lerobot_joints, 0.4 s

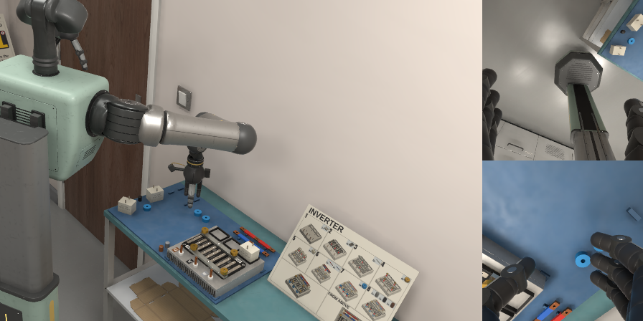R joints 74 55 -95 103 -75 -13 119, 467 -302 126, -1 -1 -100, 95 31 -1, 57, tips 0 -38 144, 23 37 146, 0 37 146, -23 37 146. L joints 150 37 -119 113 -84 46 -114, 438 210 546, 0 0 -100, 0 -100 0, 126, tips 0 76 145, 23 -74 147, 0 -74 147, -23 -74 147. Torso joints 920. Base. Camera -1084 -878 1239, 84 22 -49, 33 -93 14
{"right_j1.pos": 73.6, "right_j2.pos": 54.5, "right_j3.pos": -94.9, "right_j4.pos": 103.3, "right_j5.pos": -74.9, "right_j6.pos": -13.3, "right_j7.pos": 119.2, "right_grip.pos": 45, "right_thumb_x.pos": 0.0, "right_thumb_y.pos": -37.7, "right_thumb_z.pos": 144.3, "right_index_x.pos": 23.0, "right_index_y.pos": 36.8, "right_index_z.pos": 146.3, "right_middle_x.pos": 0.0, "right_middle_y.pos": 36.8, "right_middle_z.pos": 146.3, "right_ring_x.pos": -23.0, "right_ring_y.pos": 36.8, "right_ring_z.pos": 146.4, "left_j1.pos": 150.5, "left_j2.pos": 37.1, "left_j3.pos": -119.4, "left_j4.pos": 113.1, "left_j5.pos": -83.9, "left_j6.pos": 46.2, "left_j7.pos": -114.1, "left_grip.pos": 100, "left_thumb_x.pos": 0.0, "left_thumb_y.pos": 75.7, "left_thumb_z.pos": 144.9, "left_index_x.pos": 23.0, "left_index_y.pos": -74.1, "left_index_z.pos": 146.5, "left_middle_x.pos": 0.0, "left_middle_y.pos": -74.1, "left_middle_z.pos": 146.5, "left_ring_x.pos": -23.0, "left_ring_y.pos": -74.1, "left_ring_z.pos": 146.5, "t1.pos": 919.8, "forward.pos": 0.0, "left.pos": 0.0, "turn_left.pos": 0.0}

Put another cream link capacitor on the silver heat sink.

{"right_j1.pos": 77.7, "right_j2.pos": 39.3, "right_j3.pos": -100.5, "right_j4.pos": 94.9, "right_j5.pos": -72.8, "right_j6.pos": -11.2, "right_j7.pos": 112.8, "right_grip.pos": 46, "right_thumb_x.pos": 0.0, "right_thumb_y.pos": -38.2, "right_thumb_z.pos": 144.3, "right_index_x.pos": 23.0, "right_index_y.pos": 37.2, "right_index_z.pos": 146.3, "right_middle_x.pos": 0.0, "right_middle_y.pos": 37.2, "right_middle_z.pos": 146.4, "right_ring_x.pos": -23.0, "right_ring_y.pos": 37.2, "right_ring_z.pos": 146.4, "left_j1.pos": 150.5, "left_j2.pos": 37.2, "left_j3.pos": -119.4, "left_j4.pos": 113.2, "left_j5.pos": -83.9, "left_j6.pos": 46.2, "left_j7.pos": -114.1, "left_grip.pos": 100, "left_thumb_x.pos": 0.0, "left_thumb_y.pos": 75.7, "left_thumb_z.pos": 144.9, "left_index_x.pos": 23.0, "left_index_y.pos": -74.1, "left_index_z.pos": 146.5, "left_middle_x.pos": 0.0, "left_middle_y.pos": -74.1, "left_middle_z.pos": 146.5, "left_ring_x.pos": -23.0, "left_ring_y.pos": -74.1, "left_ring_z.pos": 146.5, "t1.pos": 920.1, "forward.pos": -0.1, "left.pos": 0.0, "turn_left.pos": 0.0}
